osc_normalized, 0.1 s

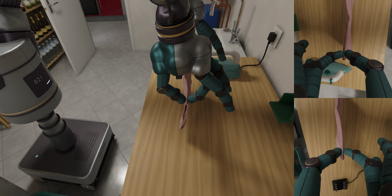R 962 -209 1101, 17 13 -98, 99 -5 17, 3, tips 0 -18 230, 37 124 232, 0 13 232, -37 124 232. L 976 36 1104, 22 -22 -95, -97 5 -23, 0, tips 0 19 230, 37 -124 232, 0 -9 229, -37 -124 232. Camera 934 -614 1489, -19 70 -69, 98 17 -9

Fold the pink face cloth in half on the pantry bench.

[-0.034, 0.004, -0.062, 0.002, -0.041, 0.000, 1.00, 0.000, 0.000, 0.000, 0.000, 0.000, 0.000, 0.000, 0.000, 0.000, 0.000, 0.000, 0.000, -0.034, 0.000, -0.056, 0.003, -0.028, 0.000, 1.00, 0.000, 0.000, 0.000, 0.000, 0.000, 0.000, 0.000, 0.000, 0.000, 0.000, 0.000, 0.000]
